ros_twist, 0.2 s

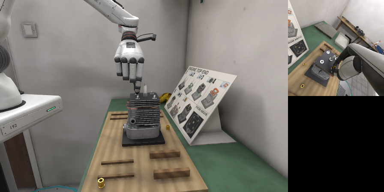R 547 169 1007, 0 0 -100, 30 -95 0, 0, tips 21 51 176, 23 80 178, 9 64 90, -14 60 80, -31 60 72. Base. Camera 686 -410 1144, -18 94 -28, 98 18 -1

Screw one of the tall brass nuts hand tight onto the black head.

twist: {linear: {x: -0.003, y: -0.004, z: -0.001}, angular: {x: -0.01, y: 0.00, z: -0.41}}
gripper: {position: 0.000}
thumb: {thumb_x: 0.000, thumb_y: 0.000, thumb_z: 0.000}
index: {index_x: 0.000, index_y: 0.000, index_z: 0.000}
middle: {middle_x: 0.000, middle_y: 0.000, middle_z: 0.000}
ring: {ring_x: 0.000, ring_y: 0.000, ring_z: 0.000}
little: {little_x: 0.000, little_y: 0.000, little_z: 0.000}
cmd_vel: {linear: {x: 0.000, y: 0.000}, angular: {z: 0.00}}
